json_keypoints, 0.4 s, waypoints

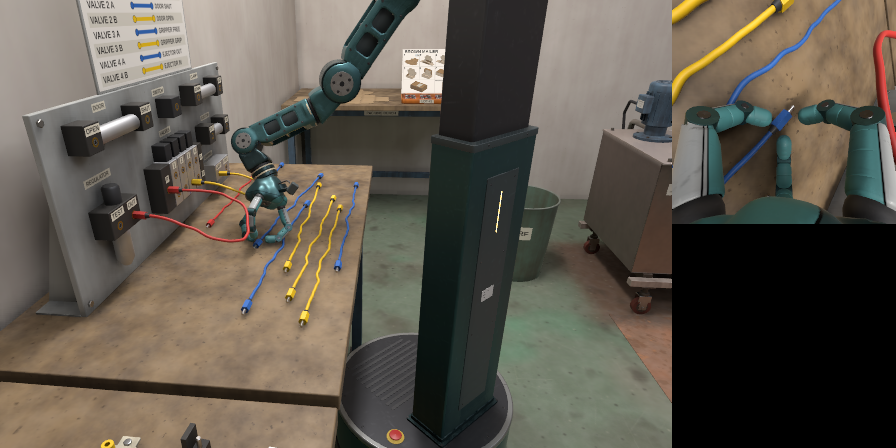R 175 415 812, -40 53 -75, 47 82 33, 34, tips 0 -24 136, 23 13 137, -22 12 136. Base. Camera -690 864 1290, 71 -56 -42, -62 -78 -2
{"arm": {"points": [223.6, 351.6, 901.9, 162.5, 393.2, 803.6, 187.6, 437.3, 821.3], "thumb": [0.0, -24.0, 135.6], "index": [23.0, 13.3, 137.1], "middle": [-21.5, 12.4, 136.2]}, "base": [0.0, 0.0, 0.000]}

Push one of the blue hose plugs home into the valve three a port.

{"arm": {"points": [225.2, 353.8, 897.6, 163.0, 392.5, 798.9, 185.3, 437.1, 816.5], "thumb": [0.0, -24.3, 135.7], "index": [22.9, 13.3, 136.9], "middle": [-20.5, 12.4, 136.2]}, "base": [-0.2, 0.0, 0.000]}
